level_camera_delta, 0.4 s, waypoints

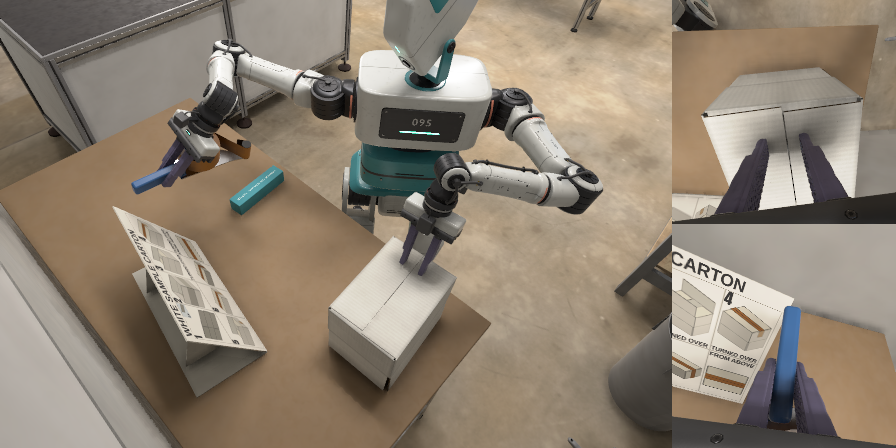R -404 790 775, -62 74 -25, -62 -28 73, 22. L 208 865 580, -16 96 -21, 79 0 -61, 39. Base. Camera 1853, 2 78 63, 100 -3 0

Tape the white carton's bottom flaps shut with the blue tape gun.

R588485409507459476478 L500508498500500500500 B500500500
